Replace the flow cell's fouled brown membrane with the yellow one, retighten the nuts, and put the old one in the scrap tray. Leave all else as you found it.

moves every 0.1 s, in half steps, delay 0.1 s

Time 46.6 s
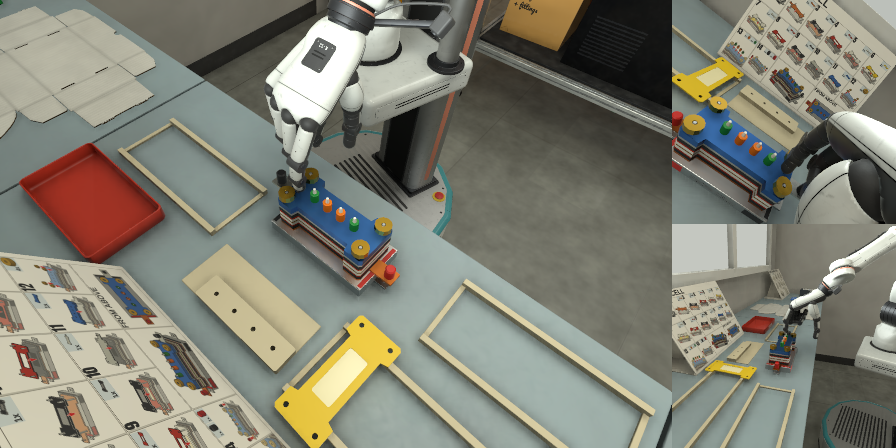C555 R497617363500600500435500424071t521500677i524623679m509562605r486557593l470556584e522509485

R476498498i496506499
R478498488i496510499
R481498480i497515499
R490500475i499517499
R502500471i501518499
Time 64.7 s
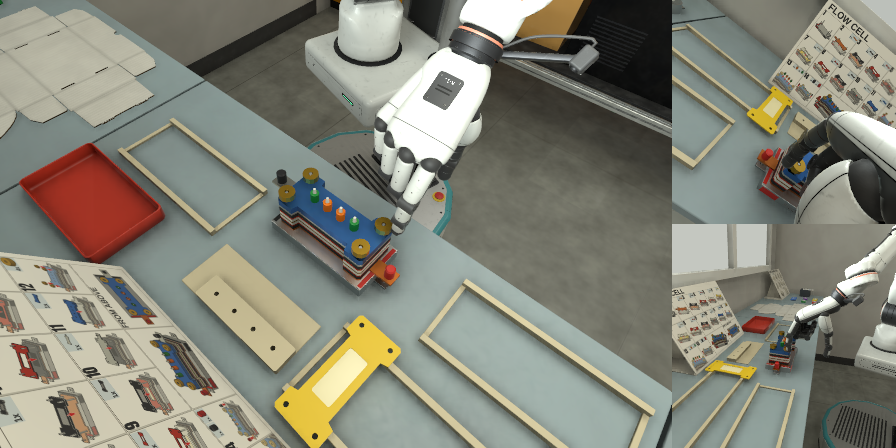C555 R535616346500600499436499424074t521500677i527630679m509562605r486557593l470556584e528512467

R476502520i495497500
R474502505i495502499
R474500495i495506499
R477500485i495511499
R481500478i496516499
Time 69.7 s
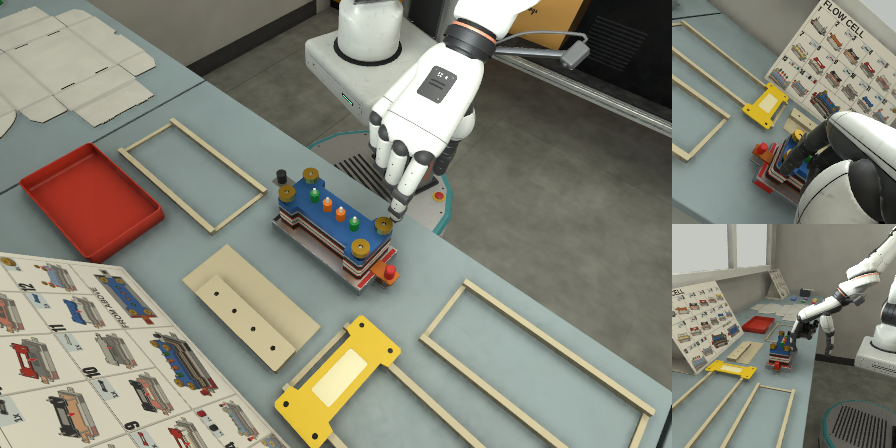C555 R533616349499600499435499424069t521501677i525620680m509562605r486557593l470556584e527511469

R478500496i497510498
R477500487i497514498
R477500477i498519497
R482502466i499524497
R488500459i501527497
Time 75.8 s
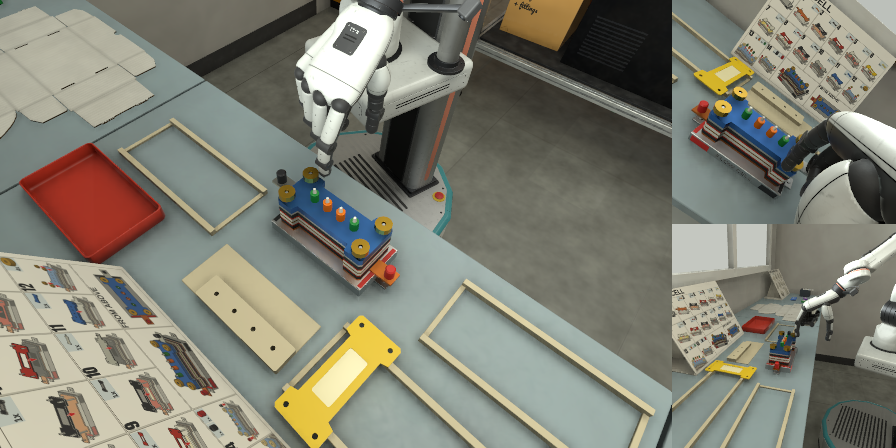C555 R507616372499600499436499423072t521500677i523624679m509562605r486557593l470556584e522510496

R474498495i496504499
R479498486i496509499
R482498481i498513499
R492498475i500515499
R504498472i501516499
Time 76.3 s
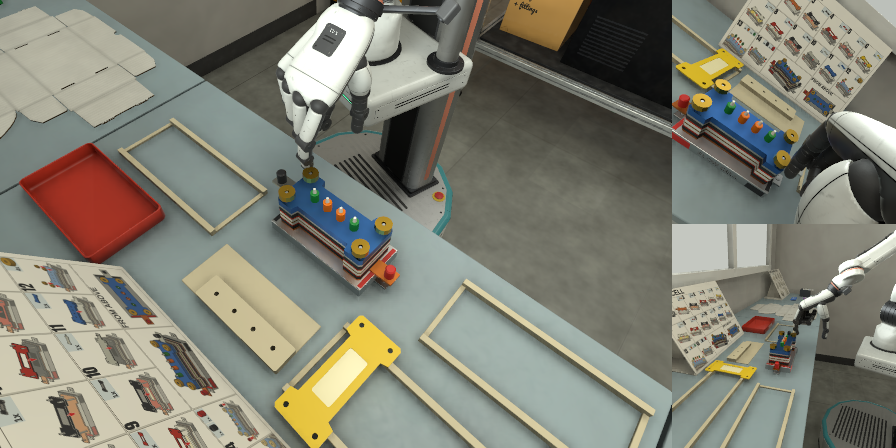C555 R501617372500600500434500425069t521501677i518620678m509562605r486557593l470556584e523510493

R516498471i503514499
R524498482i505506500
R526500497i505500500
R523498508i503496501
R520498518i502494501
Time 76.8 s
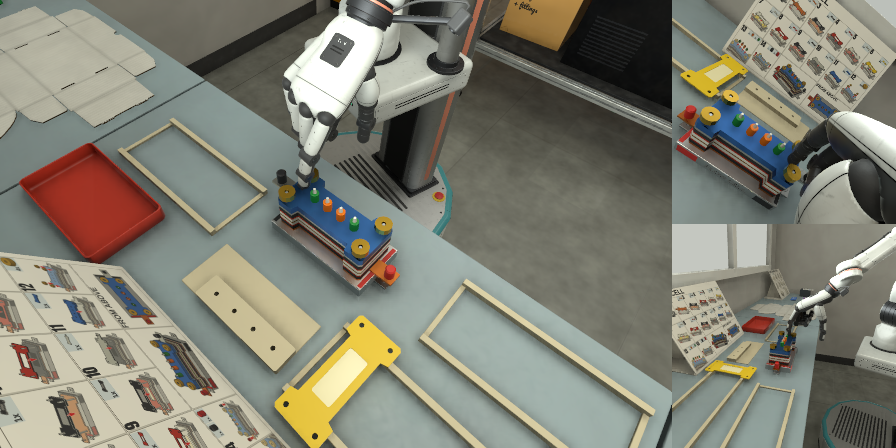C555 R504617366500600500434500425080t521500677i521641677m509562605r486557593l470556584e522509488

R514498525i500491502
R505500528i498488502
R496500530i498486502
R484500529i494486502
R473502522i493491501
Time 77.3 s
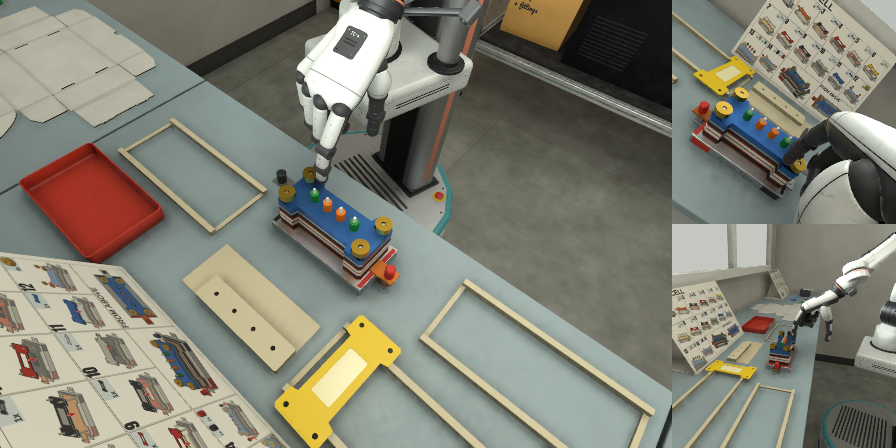C555 R508616370500600499436499423076t521500677i528634678m509562605r486557593l470556584e522510494

R468504512i491497500
R472500496i496503499
R477498485i497508499
R481498478i499513498
R491498473i500517498
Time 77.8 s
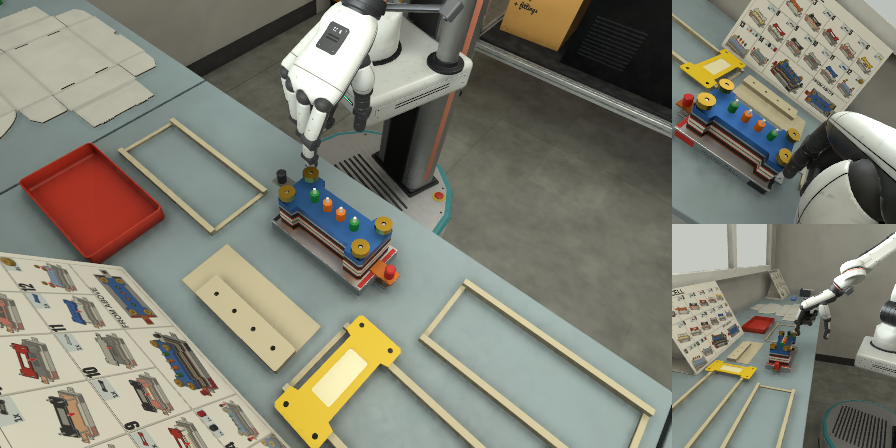C555 R502617372500600500435500424068t521501677i519617679m509562605r486557593l470556584e523510495

R502498469i501520498
R516498471i502519498
R523500485i505506499
R523498500i504501500
R523498508i503497501
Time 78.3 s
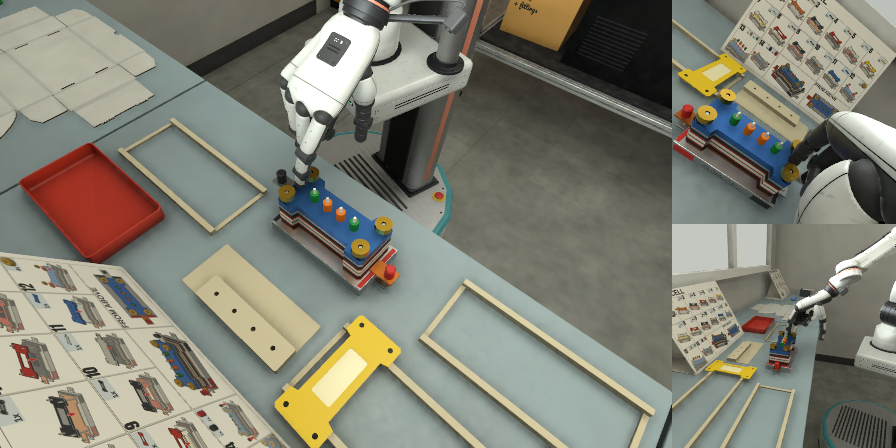C555 R503617366500600500434500425079t521501677i520641676m509562605r486557593l470556584e522509489

R518500517i501495501
R512500524i499492502
R503500528i498490502
R493500527i497490502
R483502524i497490501
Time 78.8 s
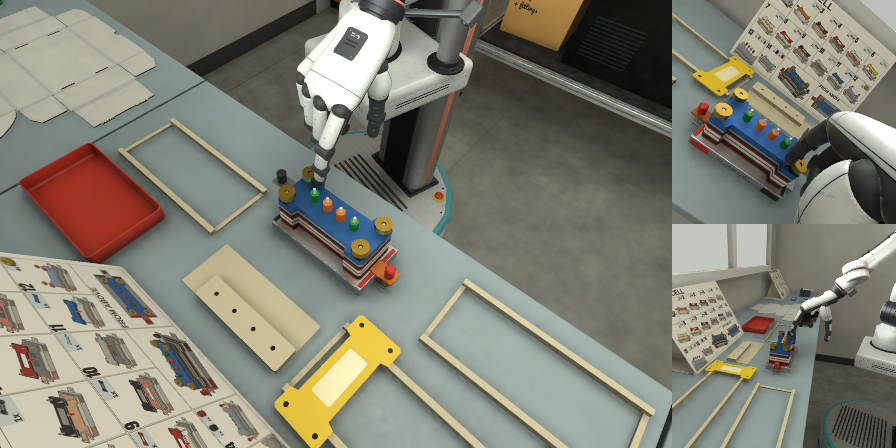C555 R508616370499600499436499424079t521500677i526639677m509562605r486557593l470556584e522510493

R473502522i492491500
R468502510
R471500494i495505499
R476500483i497509499
R482500476i499512499
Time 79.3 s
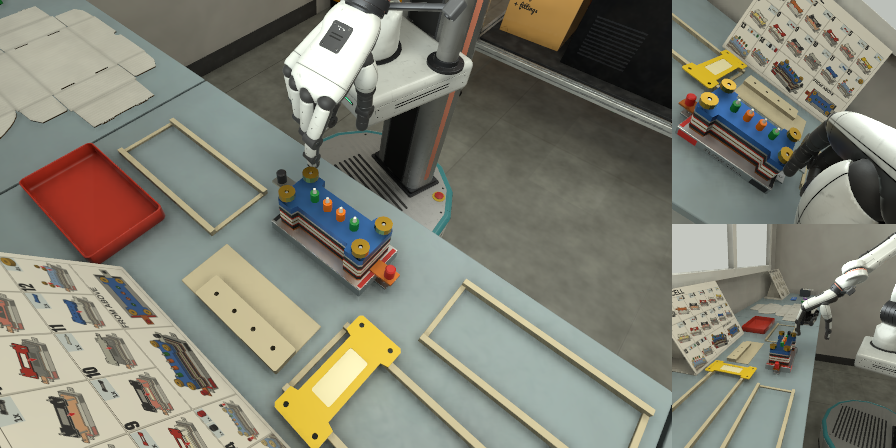C555 R503616373500600499435499424070t521500677i519621678m509562605r486557593l470556584e523510496

R486498467i501513499
R489498464i503507500
R493500479i504503500
R497498495i503498501
R498496501i501496501
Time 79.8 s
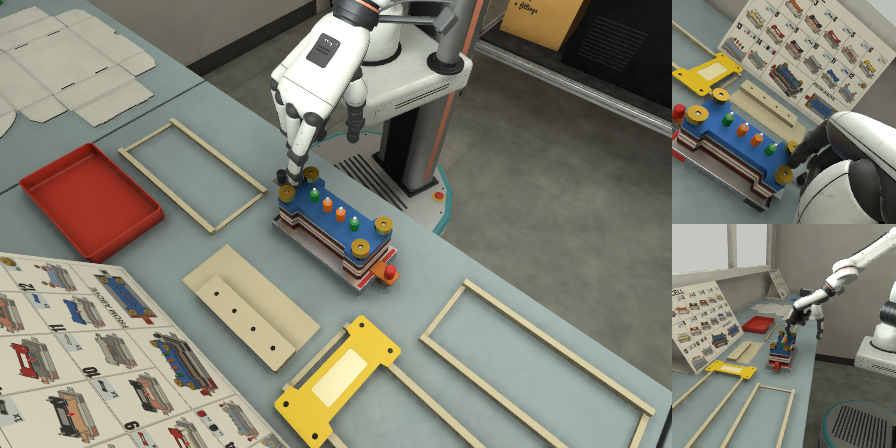C555 R499617366500600501434500425077t521501677i520636678m509562605r486557593l470556584e522509488

hold
Ri500498500
hold
R499492502t500504500i500497500
R499480502t500510500i500492500
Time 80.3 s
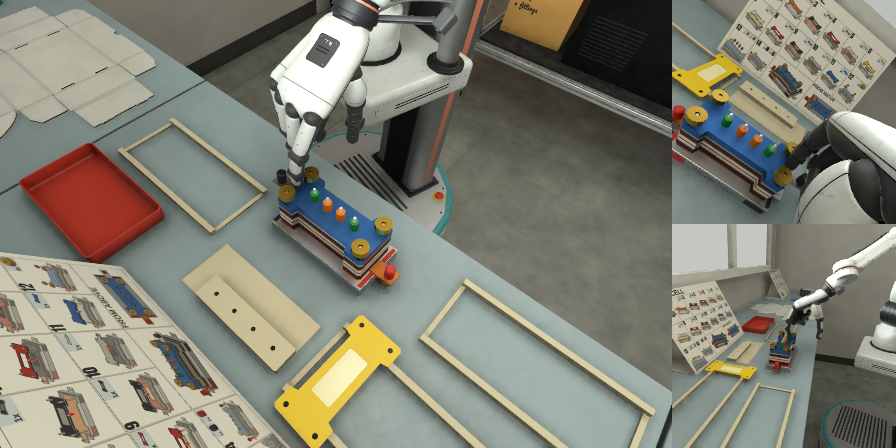C555 R499616366500600500434500425075t521501677i521631678m509562605r486557593l470556584e522509488

R498468501500504500500t500510500i500489500
R497460497500512500500t500510500i500490500
R492466490500528500500t500509500i500489500
R488478484500548500500t500509500i500489500
R485490479502560501500t500509500i500489500
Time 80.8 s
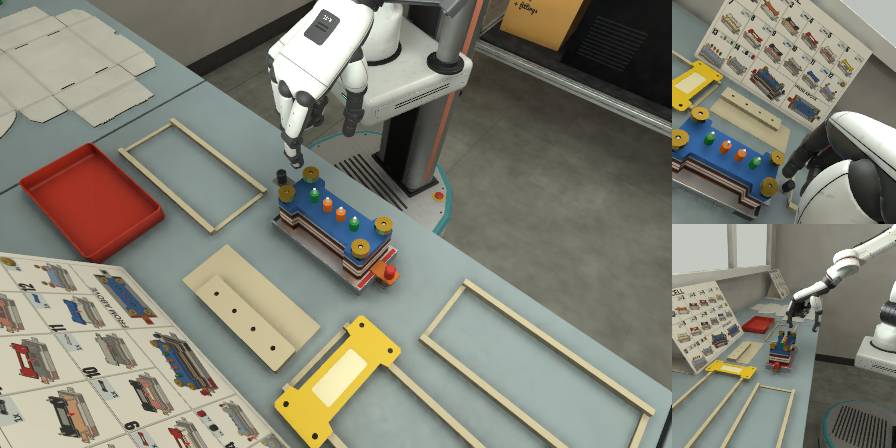C555 R498608364500600499423499436052t521515677i521616678m509562605r486557593l470556584e522509488

R484496477502566501500t500509500i500488500
R485506477502562501500t500509500i500487500
R484516481502556501500t500510500i500488500
R489526487502540501500t500510500i500493500
R493532494501522502500t500500499i500497499
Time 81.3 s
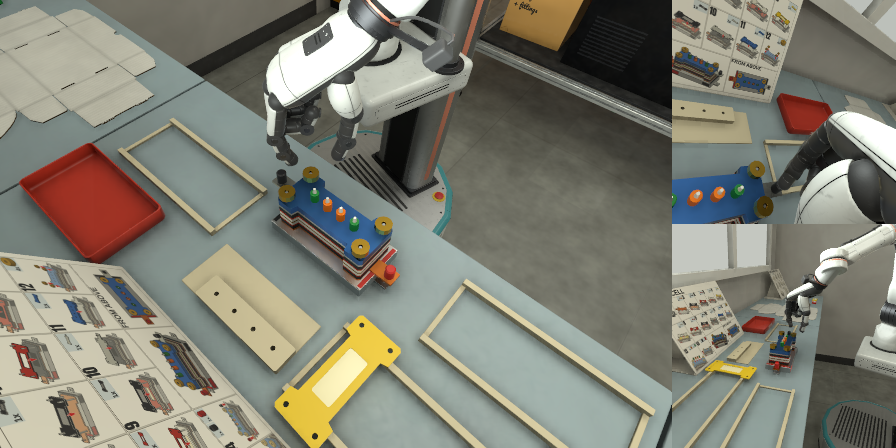C555 R494609358500600500401500487028t521530677i521597679m509562605r486557593l470556584e523511468

R496530499499508502500t500507498i501491498m500500498r500500499l501500499
R498526501t500502500i500499500m499500500r500500501l501500501
R499516502t500503500r500500501
R501508502t500502501l500500501
Rt500505499i500495499r500500499l500500499
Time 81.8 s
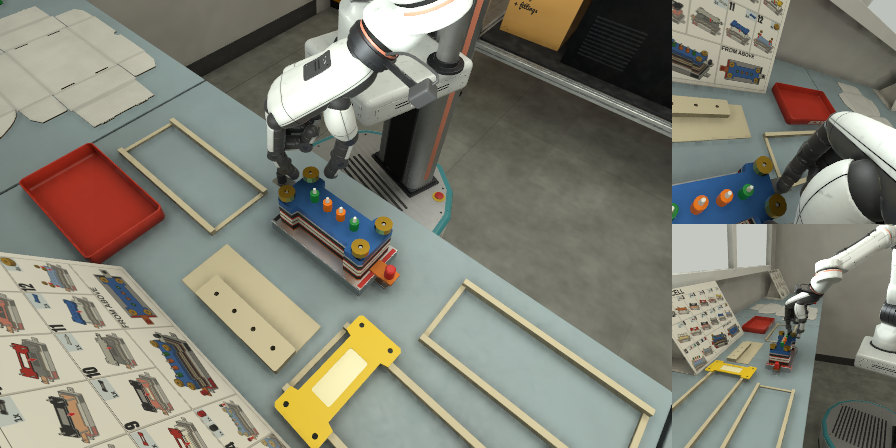C555 R493616357499600500400499493022t521535676i522594678m509562605r486557594l470556585e523513461

Rt501514497i502486496m500500495r500500496l500500496
Rt500501500i500502500m500499500r500500499l500499500
Rt500501501i499504501m500500502r500500501l500500501
R499498502t500496501i499502501m500500503
Rt500504499i500494499m500500498r500501498l501501498
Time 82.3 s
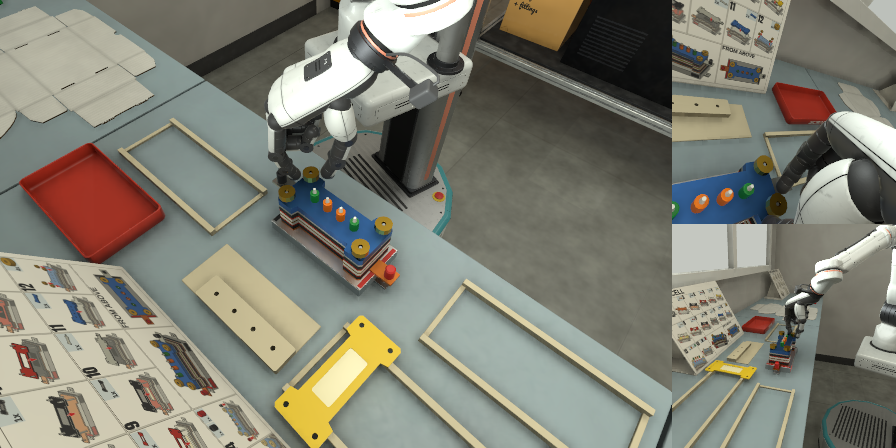C555 R493616357499600500400499493015t522541676i522592678m509562605r486557593l470555584e523513461

Rt500510498i501487497m500499495r500500496l501501496
Rt500504501i500498501m500500501r500500501l500500501
R499498502t500497501i499503501
Rt500501499i500498499m500501502r500500501l500500501
Rt501507498i501492497m500500496r500500496l501501496
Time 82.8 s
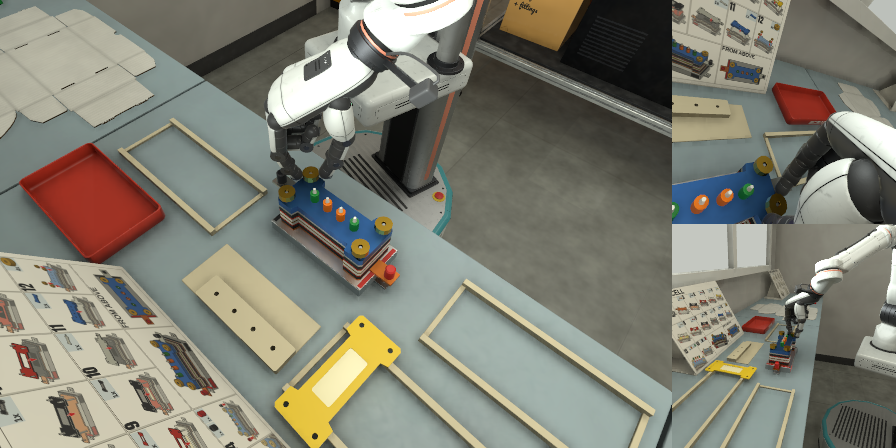C555 R493616357499600500400499493011t522543676i522589678m509562605r486557593l469556584e523513461

R499498502t501513497i502487497l501501496
Rm500500495r500500496l501501496
Rm500500495r500500496l501501497
Rr500501496l501501497
R499498502500492500500m500500496r500501496l500501497
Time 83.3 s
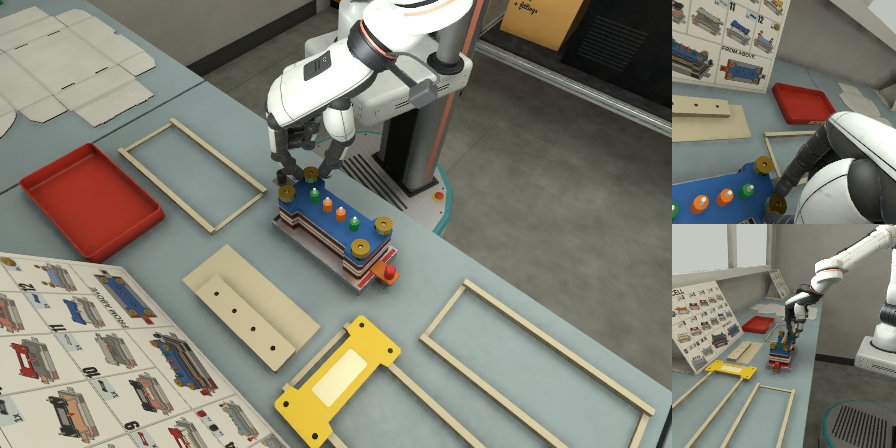C555 R493616357499600500400499493008t521545676i523586678m509562598r486557587l470557578e523513461

R499498502500478500500m500500496r500501496l500501497
R499498502500468500500
R499498502500464500500m500500496r500501496l500501497
R499494502498464499500
R499490502498466499500m500501497r499502498l500501498
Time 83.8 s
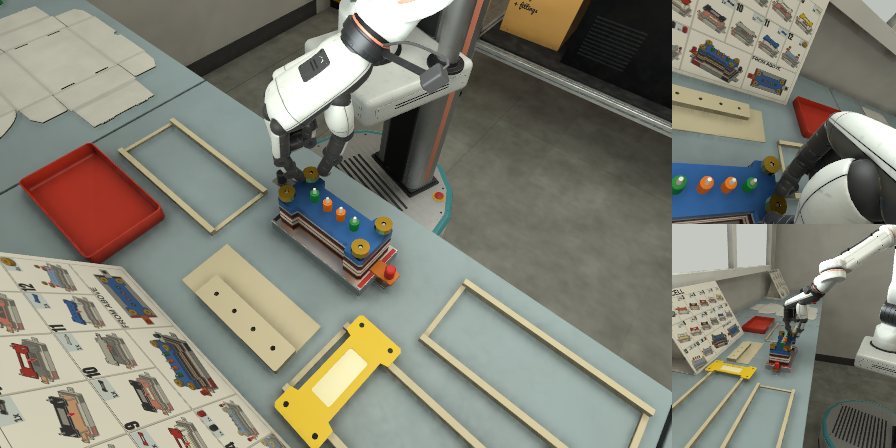C555 R493616357499600500405499468008t521545676i523586678m509562592r486559581l469559574e523512467

R499484504498472499500
R499480504498480499500m500502498r499502499
R499478502500488500500
R499480502500496500500
R499482502
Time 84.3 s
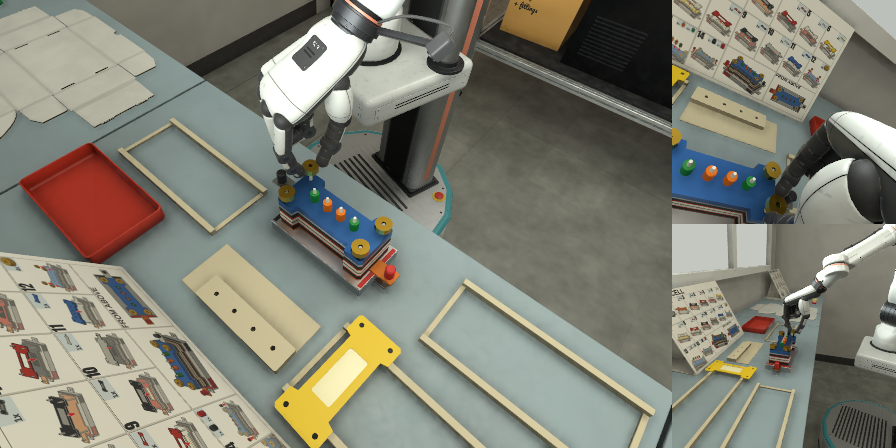C555 R493612357499600500414499450009t521545676i523586678m509564589r486561580l469560572e522510474

R499486504
hold
R499496502
hold
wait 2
R495490509500502500500
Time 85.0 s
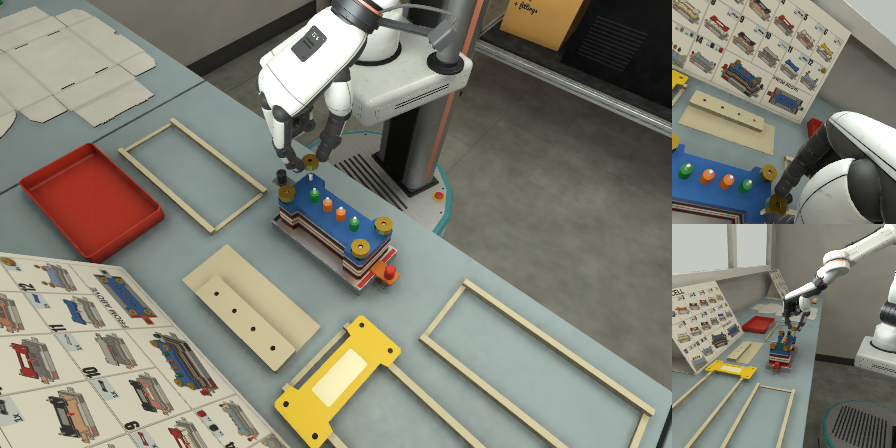C555 R493610358499600500413499450009t521545676i523586678m509565589r486561580l469560572e522510476

R486484521500506500500
R472492542500514500500
R463512558500520500500
R464550555500520500500
R472580542500516500500
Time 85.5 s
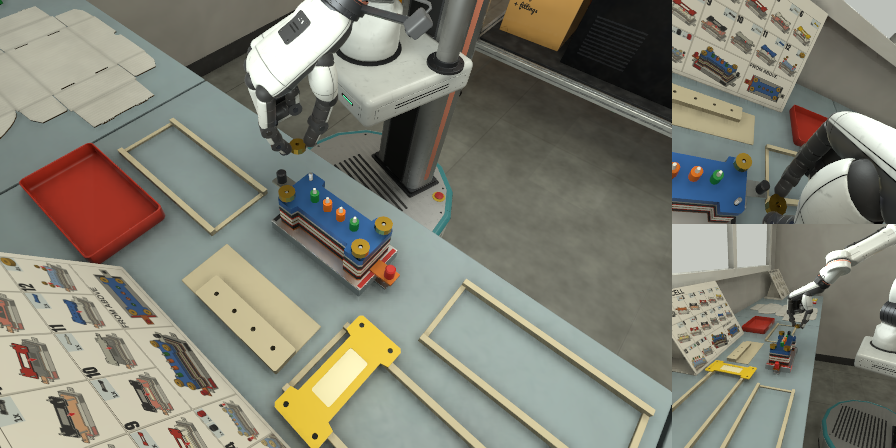C555 R487610367500600499408499460009t521545676i523586678m509565589r486561580l469560572e522510481

R482590528502510501500t503511498
R486584519502506501500
R493564511
R496544505499502502500
R499532504
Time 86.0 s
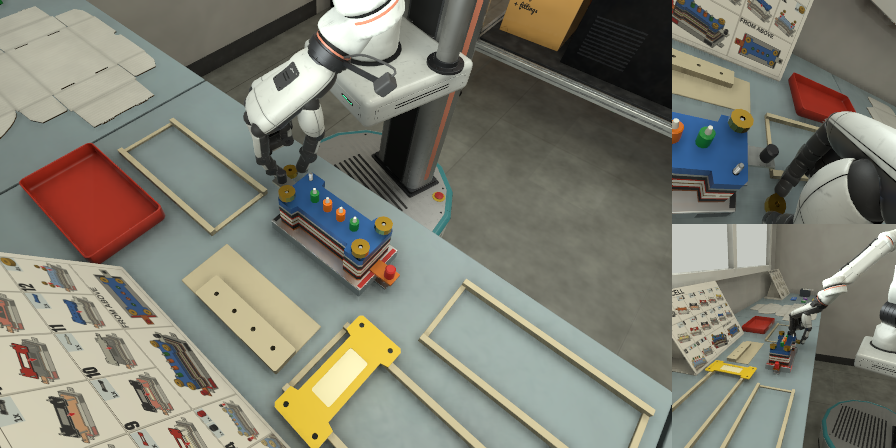C555 R483632372500600500406500467009t523545677i523586678m509565589r486561580l469560572e521510474

R499524504
R499512504
R499502502
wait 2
Rt500505499i500495499
Rt501500500i500499500
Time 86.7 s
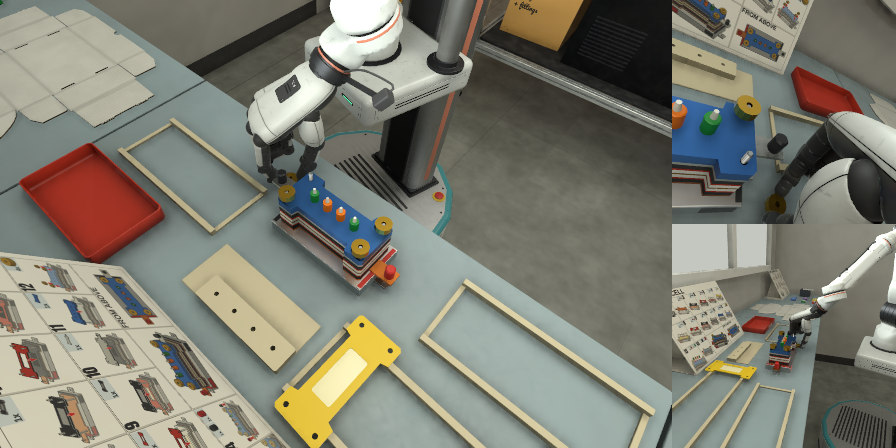C555 R483636373499600500405499467009t523545677i522586678m509565589r486561580l469560572e521511471

Rt500499500i500501500
Rt500498500i500501500
Rt500498500i500502500
Rt500497500i500503500
Rt500496500i500507500m500497504r500499502l501497503
Rt499496500i499507500m500499505r500497509l500498504
Rt499498500i498507500m500498510r500499507l501497508
Rm500500507r500499504l500499505
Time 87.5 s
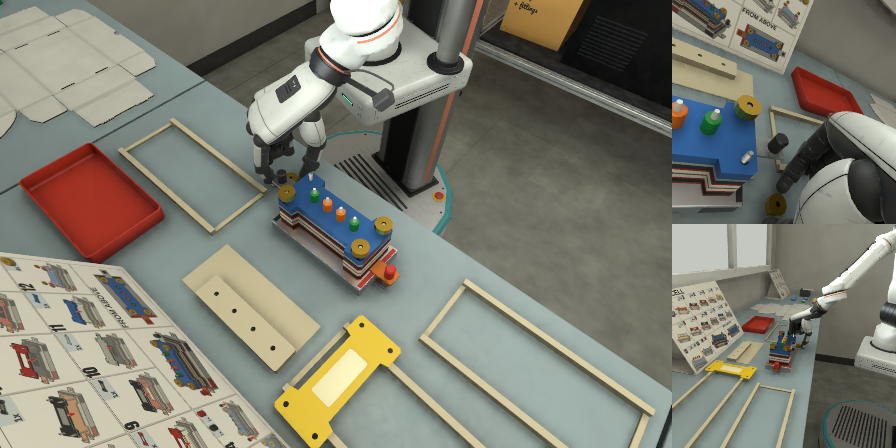C555 R483636373499600500405499467018t522539677i522594678m509562592r486559583l469558575e521511471

Rr500500503
R499496502m499500503r500500503l500500502
R499488502i500499500m499500503r500500503l501500502
R499476502i500497500m500500503r500500503l501500502
R499460502m500500503r500500503l501500502
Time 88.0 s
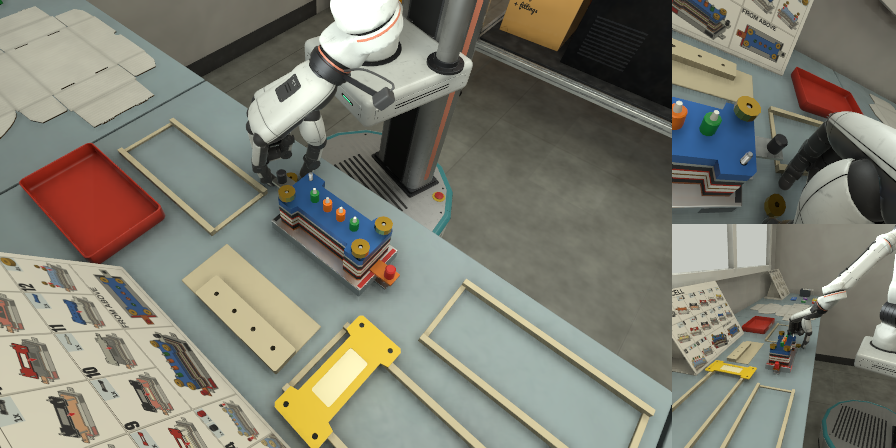C555 R483636373499600500405499467021t522538677i521598678m509562601r486558590l469556581e521511471

R502442499500498500500i500497500m500500503
R508422492500494500500m500500503r500499502l501499502
R517404484501490498500
R526410474501484498500
R537432462500476500500
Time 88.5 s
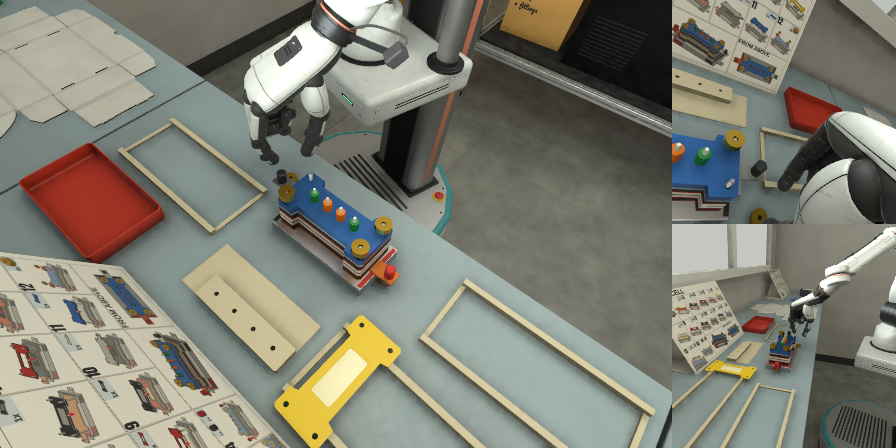C555 R485617371499600500407499463019t522538677i521596678m509561605r486557594l470555584e522510481

R552454446500468500500
R567472431501460498500
R578484420501454498500
R581492416498452499500
R583498417499450498500
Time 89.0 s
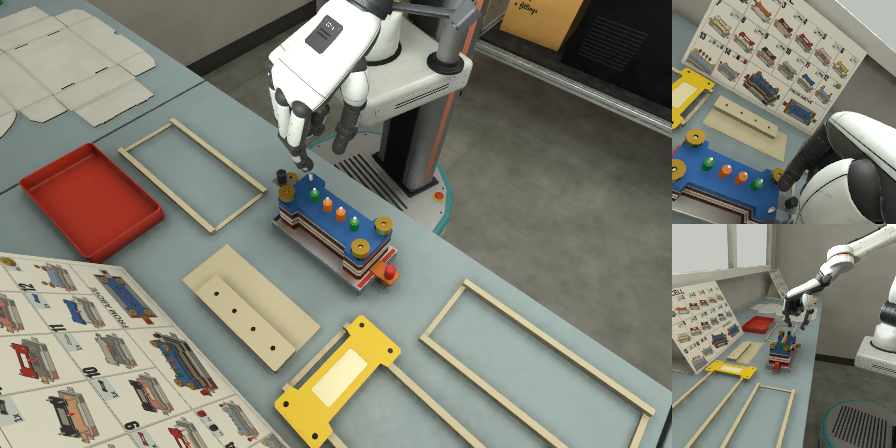C555 R500606354499600501424500436019t522538677i521596678m509561605r486557594l470555584e522510477

R577502424499454498500
R561510438497462497500
R546522454495472496500
R525530476495484496500
R508532492497494497500
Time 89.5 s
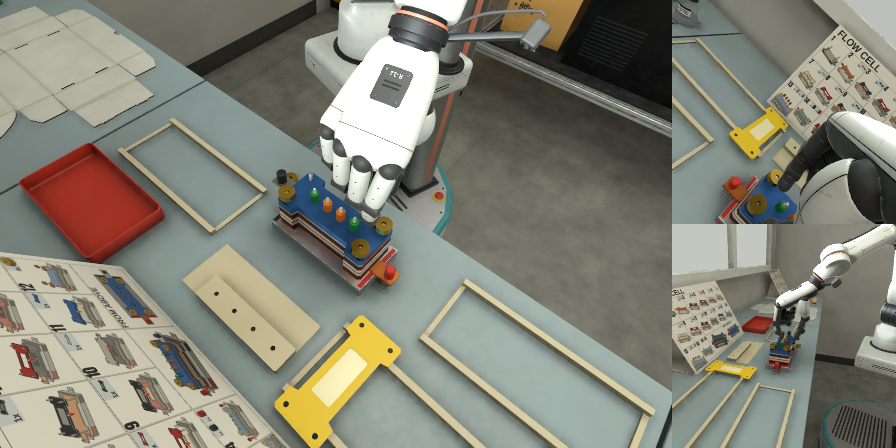C555 R519608335499600501454500411019t522538677i521596678m509561605r486557594l470555584e524512464

R499532502
R497528503
R498520501
hold
hold
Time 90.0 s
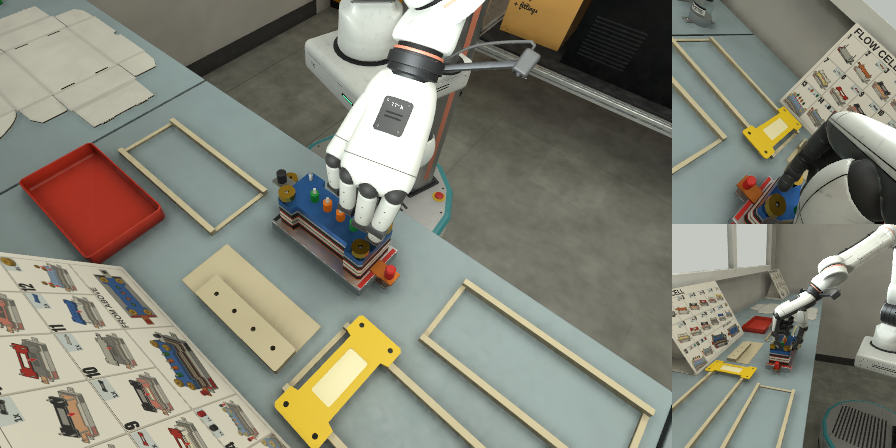C555 R520616334500600500456500410019t522538677i521596678m509561605r486557594l470555584e524513461

hold
hold
Rt500503500i500496500
Rt500509500i501490500
Rt500506500i501493500
Rt500505499i500494499m500501499r500500499l500500499
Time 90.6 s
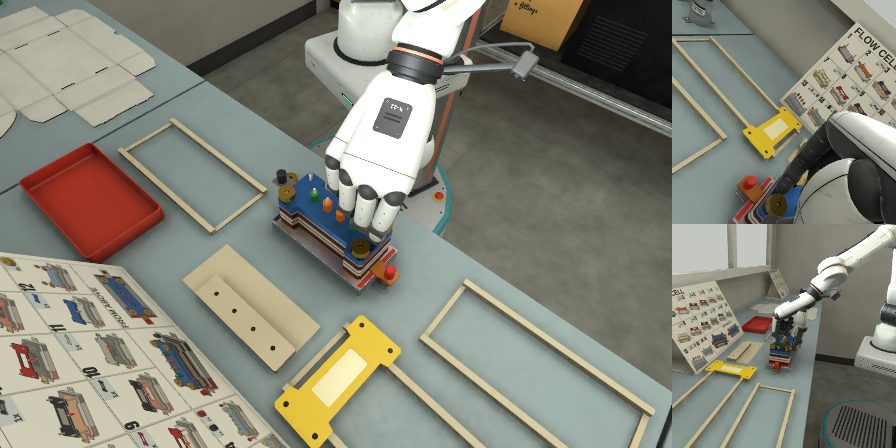C555 R520616334500600500456500410011t522543677i522590679m509561605r486557594l470555584e524513461

Rt501509497i501492497m500500496r500500496l500501497
Rt501513496i502488496m500500495l501501496
Rm500500495r500500496l501501496
Rm500500495r500500496l501501496
R499498502500498500500m500500496r500500496
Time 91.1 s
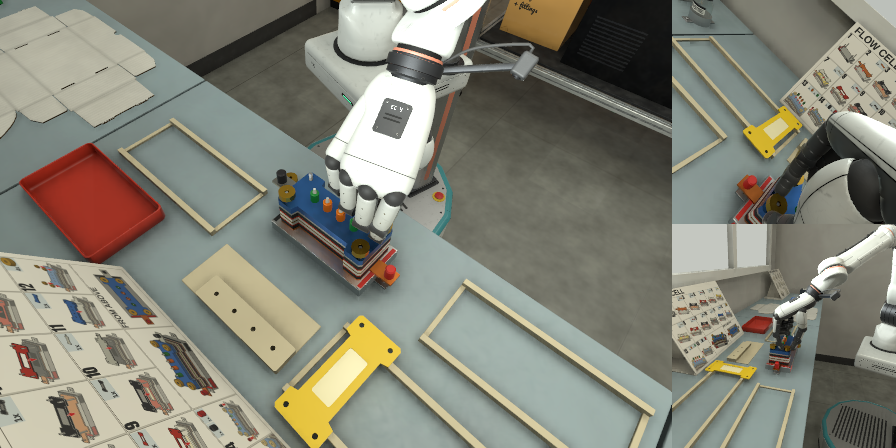C555 R520616334500600500456500410008t522545676i523587678m509562599r486557589l470556580e524513461

R499498502500484500500m500500496r500501496l500501497
R499498504500470500500m500500496r500501496l500501497
R499498504500466500500m500500496r500501496l500501497
R499496502501464498500i501489497m500500496r500501496l500501497
R499492502499466498500
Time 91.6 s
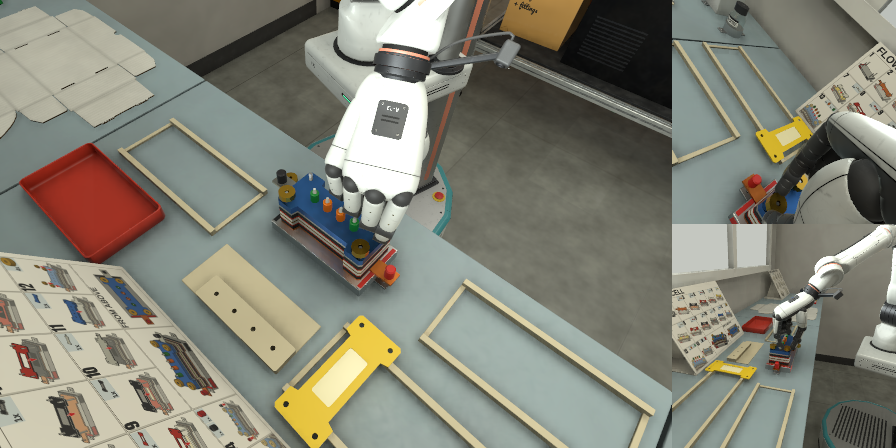C555 R520616334499600500477500403007t522546676i522587678m510562593r486558583l469558575e523513463

R498486501499468498500m500501497r499502498l500501498
R499478502498476499500
R499474502498484499500
R499478504501492498500t500504499i501496499m499501500r500501499
R499482502t500500501i500499500m499501501r500501500l501500500
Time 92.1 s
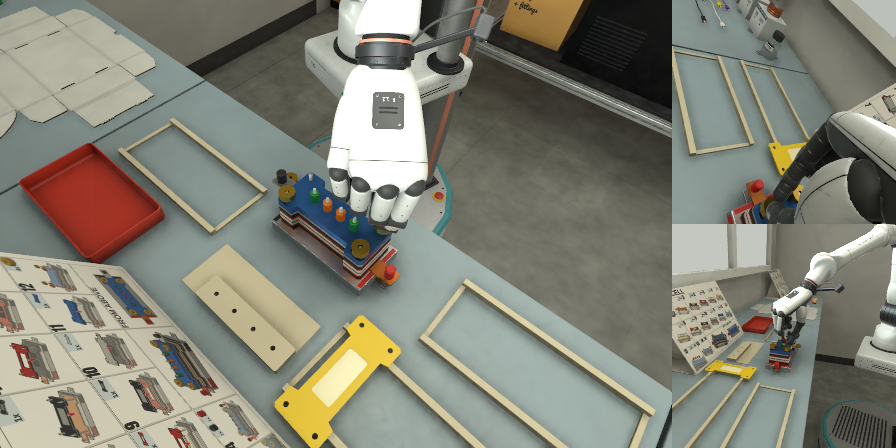C555 R520612334499600499500499400000t523556673i524577675m510563589r486560580l469559573e521512464

R499500502500500500500t499491503i499508503m499499517r500497514l501496512
Rm500498516
Rt499499501i499501501m500499511r500498509l501498508
R499496502t501508498i501492498m500501497r500501497l501501498
Rt501512497i502488496m500500495r500500496
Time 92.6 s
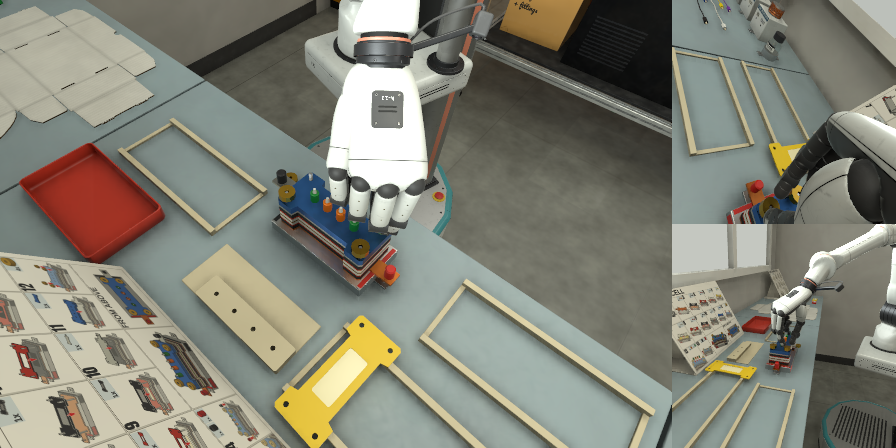C555 R520612334499600500500500400001t522550676i523583678m509562604r486557593l470556583e521512464

Rm500500497r500500497
Rt499497501i499504501
Rt499472504i497529505m500500503r500500502l500499502
Rt499452504i497549504r500500503
Rt499451501i498544501m500500503r500500503l500500503
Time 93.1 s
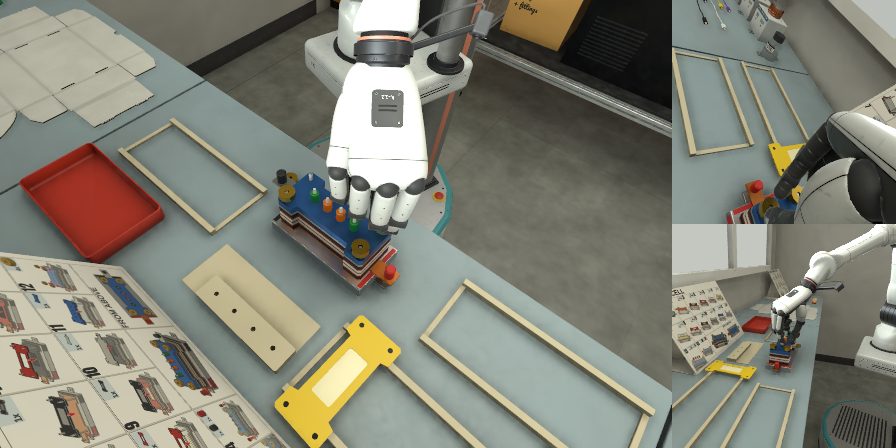C555 R520612334499600500500500400014t522542677i522593679m509562602r486557590l470556581e521512464

Ri500529498m500500503r500500503l500500503
Rt500487498
hold
hold
hold
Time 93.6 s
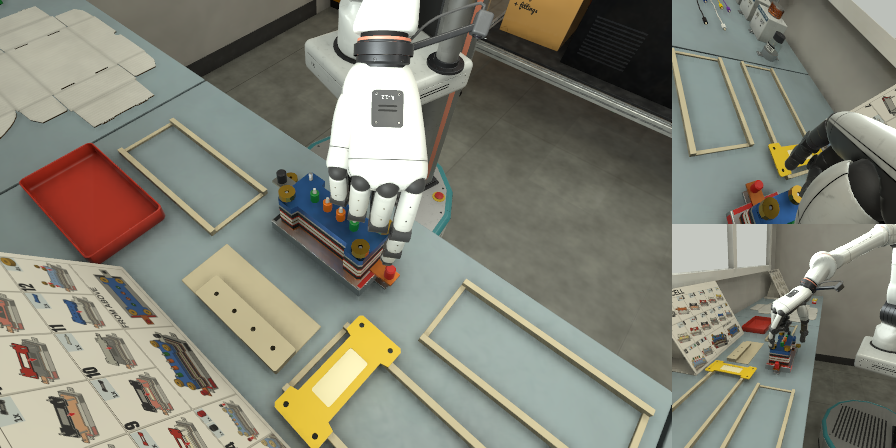C555 R520612334499600500500500400074t521501676i521632678m509562605r486557594l469555585e521512464

R499496502
R501488502500504500500
R501480504500508500500
R506478510500518500500
R513484514500532500500
R517488515500540500500
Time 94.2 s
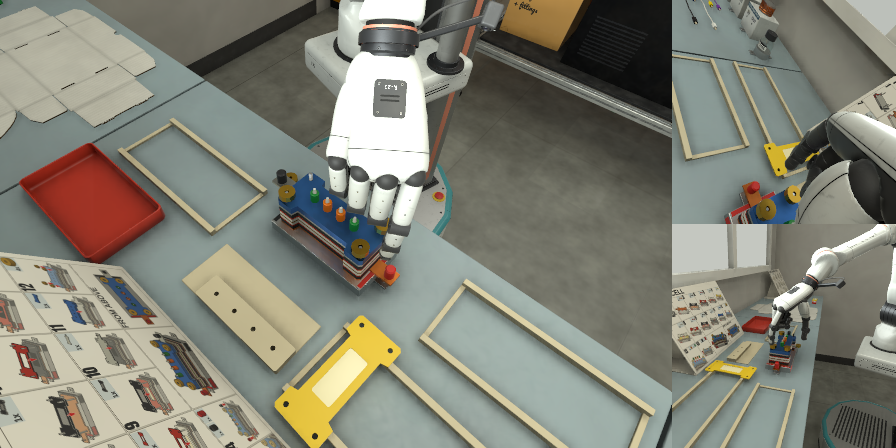C555 R520609335500600500492500400074t521501676i521632678m509562605r486557594l469555585e522512466

R517492515500544500500
R518496517499546502500
R518502517499548502500
R518510517499550502500
R515522514502542501500
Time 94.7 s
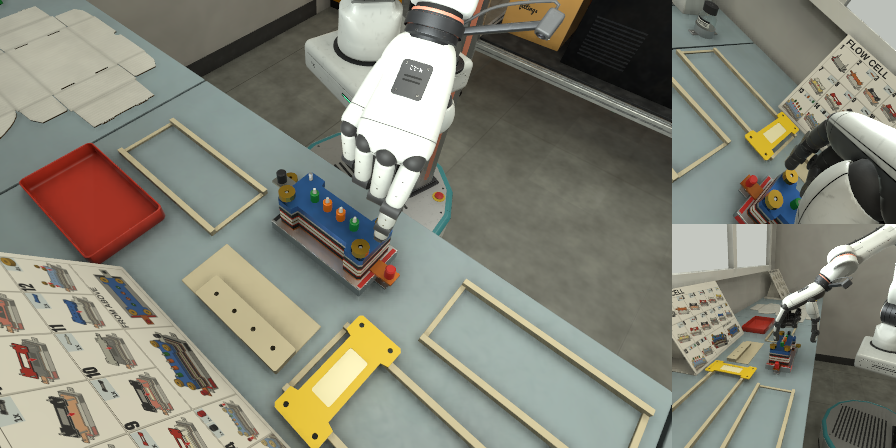C555 R525607339500600499452499412074t521501676i521632678m509562605r486557594l469555585e525511468

R510530509502524501500
R505532505501510502500
R501530504
R499522502
hold
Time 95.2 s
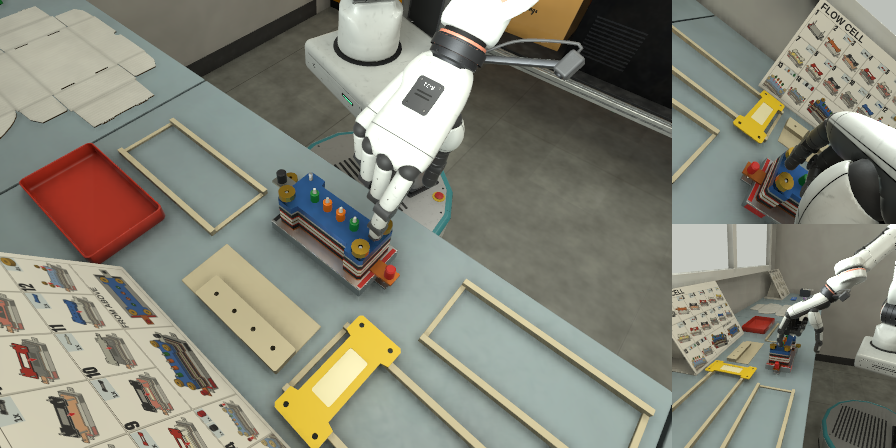C555 R528615341499600499434499425074t521501676i521632678m509562605r486557594l469555585e527513463

hold
hold
R509500506
R518500509
R523498513
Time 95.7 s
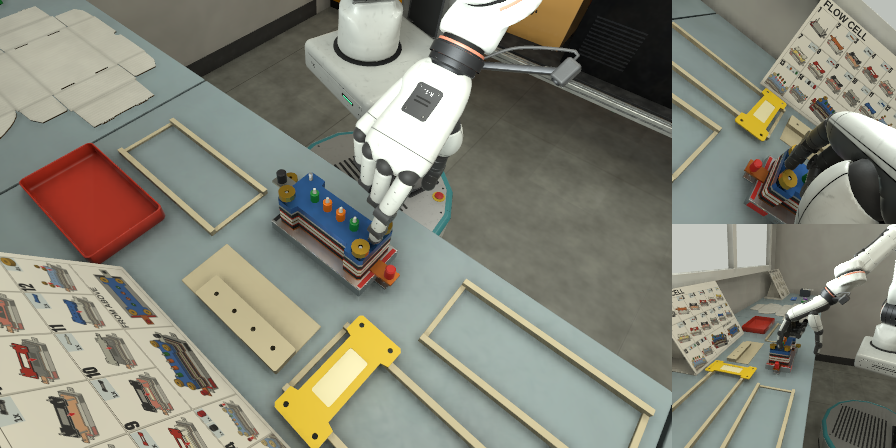C555 R528617341499600500434499425074t521501676i521632678m509562605r486557594l469555585e527513463

R524498517501500498500
R521498522i500493501
R515498527i499490501
R506500531i497487502
R495500532i496486502
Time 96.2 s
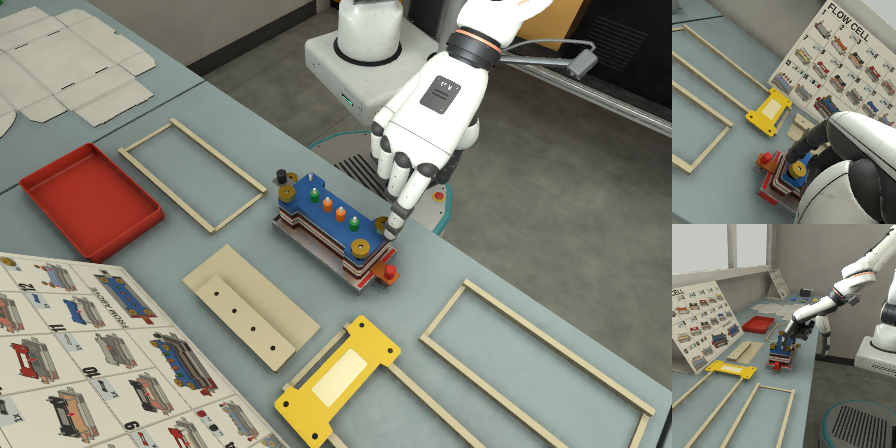C555 R534616344500600499435499424079t521501676i525640677m509562605r486557594l469555585e528512466

R480500528i496490501
R471502521i495495500
R471500507i496501499
R474500495i496505499
R477500485i497509499
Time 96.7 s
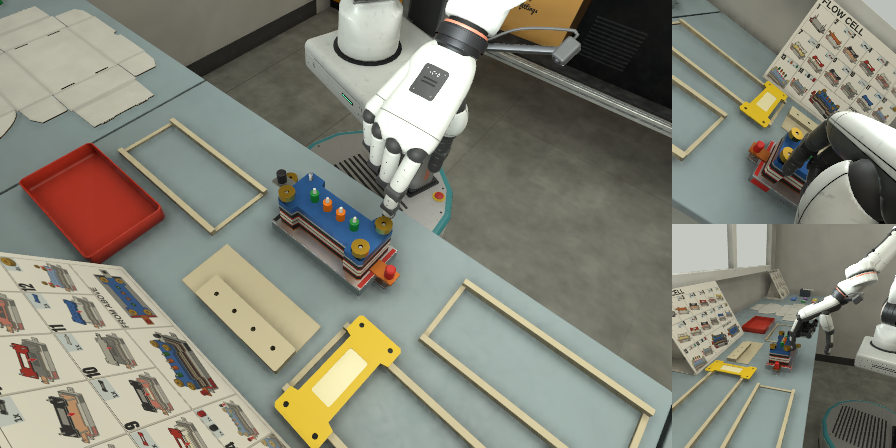C555 R531616350500600499435500424069t521501676i522620679m509562605r486557594l469555585e526511471

R484498477i499510499
R495498474i501511499
R504498476i503507499
R515500483i504503500
R522498489i504499501
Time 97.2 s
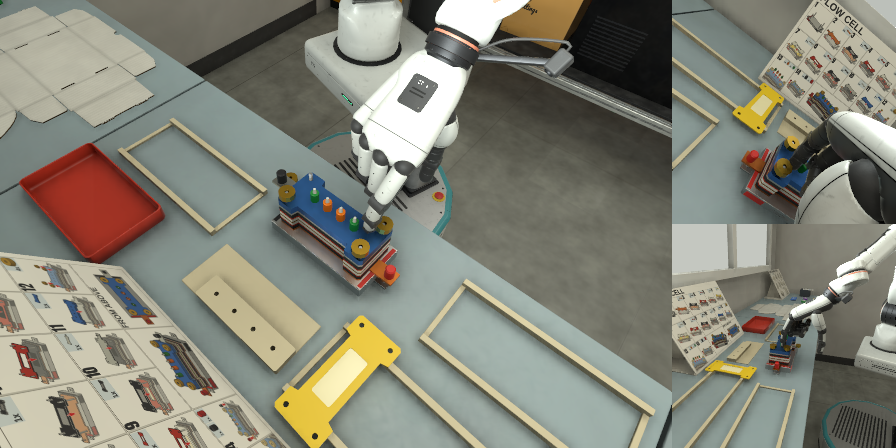C555 R528617344500600500434500425076t521501676i518635677m509562605r486557594l469555585e527512466

R523498498i503497501
R523498508i502494501
R520498518i500492502
R514500525i498491502
R503502528i497490502
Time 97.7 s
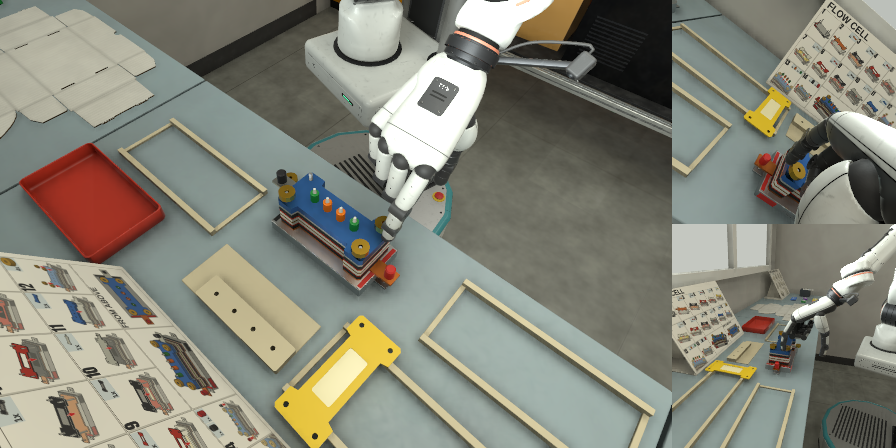C555 R534616344500600499435499424078t521501676i525639677m509562605r486557594l469555585e528512465

R492502529i497491501
R481500526
R472500517i495502499
R472498503i496504498
R473500493i497508498
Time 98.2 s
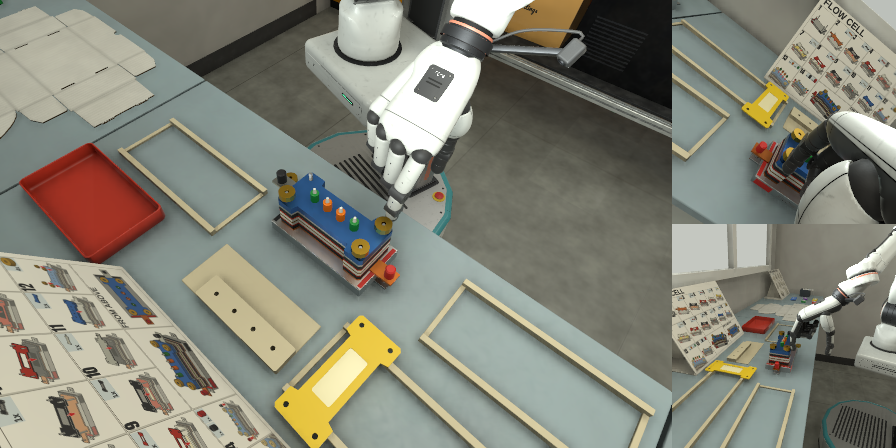C555 R532616350500600499435499424070t521501676i522623679m509562605r486557594l469555585e526511470

R478500483i499511498
R484498477i501512499
R488498468i503511499
R488498468i504504500
R491500481
